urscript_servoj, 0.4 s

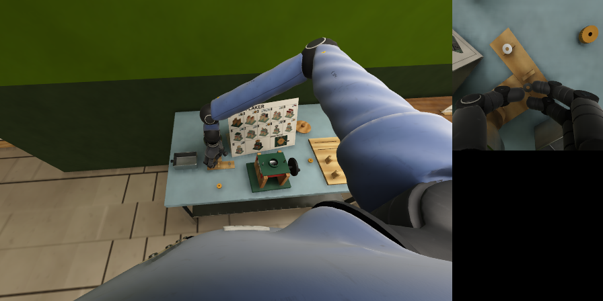R joints 81 23 -119 105 -61 -16 38, 615 -53 26, 1 0 -100, -67 74 -1, 6, tips 0 -16 159, 15 16 161, -15 9 159. Torso joints 921. Base. Camera 127 -19 889, 53 -11 -84, -20 -98 0
servoj([1.4208, 0.3969, -2.0755, 1.8370, -1.0605, -0.2873, 0.6662])
rq_move(245)
set_thumb([0.000, -0.016, 0.159])
set_index([0.015, 0.016, 0.161])
set_middle([-0.015, 0.009, 0.159])
set_torso([0.921])
set_base([0.000, 0.000, 0.0000])

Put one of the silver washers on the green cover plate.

servoj([1.4462, 0.4024, -2.0667, 1.8710, -1.0822, -0.2746, 0.6936])
rq_move(255)
set_thumb([0.000, -0.014, 0.158])
set_index([0.015, 0.010, 0.158])
set_torso([0.926])
set_base([0.000, 0.000, 0.0002])
